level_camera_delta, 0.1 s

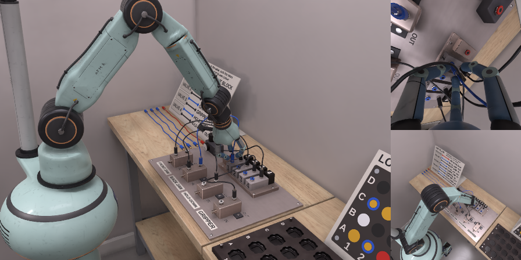R 117 671 1184, 24 92 31, 79 -37 48, 25, tips 0 -20 146, 18 10 146, -18 10 146. Camera 755, -1 44 90, 100 2 0

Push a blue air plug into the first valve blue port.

R500501501491506509500i500500500m500500500
